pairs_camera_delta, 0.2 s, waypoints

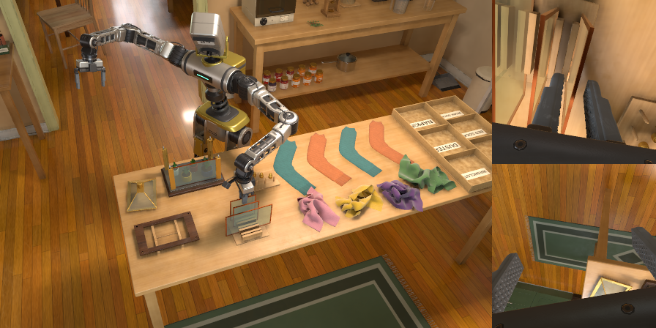R -750 -382 1998, -13 88 47, 77 -21 60, 110. L -12 145 1743, -3 72 70, -36 -66 66, 22. Base. Camera 1449, 3 -72 -69

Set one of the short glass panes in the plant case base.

R: position x=+0 y=+0 z=+0 rotation rx=-0.1 ry=-0.1 rz=+0.0 | L: position x=+0 y=+12 z=+12 rotation rx=-0.1 ry=+0.0 rz=+0.1 | base forward=+0 left=+0 turn_left=+0.0
